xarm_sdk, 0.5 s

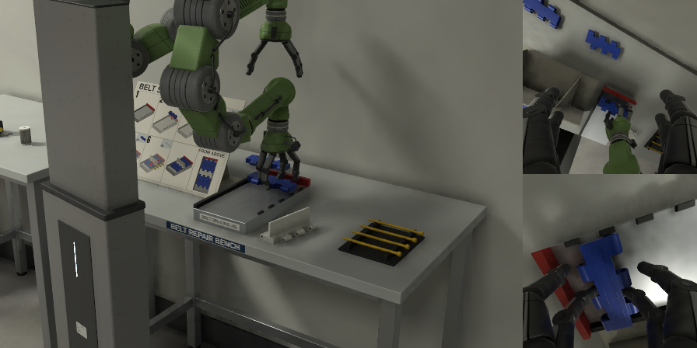R 417 -107 63, -1 0 -100, -99 10 1, 87, tips 18 -59 147, 18 44 147, -18 23 150, -18 -23 150. L 550 29 336, 0 0 -100, 58 -81 0, 126, tips 18 74 147, 18 -74 147, -18 -74 147, -18 74 147. Base. Camera -982 -1395 795, 67 65 -35, 70 -72 1
right.set_servo_cartesian([417.5, -107.2, 62.6, 179.3, 0.1, -95.8])
right.set_gripper_position(587)
right.move_thumb(18.4, -58.7, 146.8)
right.move_index(18.4, 44.4, 146.5)
right.move_middle(-18.4, 23.0, 149.7)
right.move_ring(-18.4, -22.9, 149.8)
left.set_servo_cartesian([549.9, 28.7, 336.2, -179.9, -0.2, 35.7])
left.set_gripper_position(850)
left.move_thumb(18.4, 74.0, 146.6)
left.move_index(18.4, -74.1, 146.5)
left.move_middle(-18.4, -74.1, 146.5)
left.move_ring(-18.4, 74.1, 146.5)
base.move(0.0, 0.0, 0.0)

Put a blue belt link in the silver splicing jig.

right.set_servo_cartesian([417.3, -107.2, 54.2, 179.4, 0.2, -95.9])
right.set_gripper_position(584)
right.move_thumb(18.4, -58.8, 146.7)
right.move_index(18.4, 44.6, 146.8)
right.move_middle(-18.4, 9.3, 146.1)
right.move_ring(-18.4, -9.2, 146.1)
left.set_servo_cartesian([549.6, 28.3, 336.3, -179.9, -0.2, 35.7])
base.move(0.1, 0.0, 0.0)
